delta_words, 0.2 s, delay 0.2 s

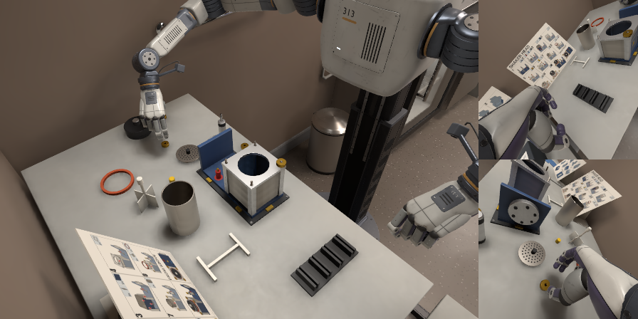R -275 723 854, 0 100 0, 16 0 -99, 37, tips 15 21 125, 24 72 125, 6 73 125, -10 40 66, -21 39 60. L 314 580 359, 0 100 0, 97 0 25, 20, tips 17 -23 106, 17 -72 108, 6 -44 74, -10 -40 66, -22 -39 59. Base. Camera 1678, -2 71 70, 100 3 0

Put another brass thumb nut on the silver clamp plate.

R left 6 down 33 away 4 ccw 1 open 1t500499500i500500500m500501500r500500500l500500500 L right 0 close 1t500500501i500500500m500501500r500500500l500500500 B500500500
